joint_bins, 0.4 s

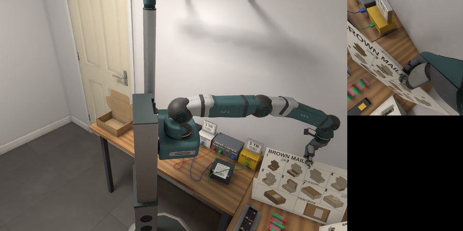R joints 8 77 31 70 -67, 718 -116 259, -29 -52 -81, 43 68 -59, 0, tips 16 41 122, 21 54 123, 4 55 123. Torso joints 868. Base. Camera -130 -758 1005, 17 82 -54, 98 -17 6

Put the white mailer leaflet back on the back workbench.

128 121 135 128 128 0 128 129 128 128 127 128 128 128 128 128 128 128 128
